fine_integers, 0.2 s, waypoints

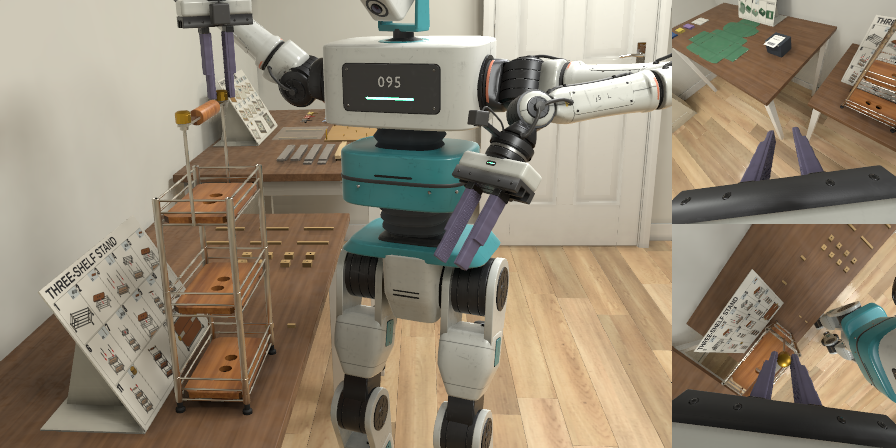R 337 -261 542, 1 0 -100, -78 63 0, 24. L 472 233 325, 57 -29 -77, -46 -89 0, 32. Base. Camera 1500 556 729, -85 -43 -31, -44 90 -4
33654,-26137,54152,-13455,28327,-33,2398,47175,23288,32454,27298,-6592,9951,3238,0,0,0

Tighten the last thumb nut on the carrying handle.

33596,-26224,54152,-12834,28615,-34,0,47174,23270,32454,27298,-6593,9952,3238,1,3,3
